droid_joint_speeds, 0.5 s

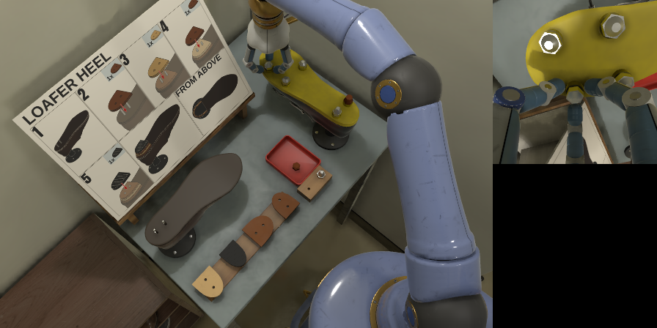R joints 39 55 39 56 -32 78 -136, 618 -228 154, -1 0 -100, -62 78 0, 26, tips 0 -21 147, 18 10 147, -18 11 146. Torso joints 513. Base. Camera 206 227 1008, 30 -26 -92, -74 -68 -5

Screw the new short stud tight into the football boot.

[0.02, 0.01, 0.06, 0.00, -0.05, 0.01, -0.01, 0.87, 0.000, 0.012, 0.000, -0.007, -0.003, 0.001, 0.007, -0.005, 0.000, 0.000, 0.000, 0.000, 0.000]
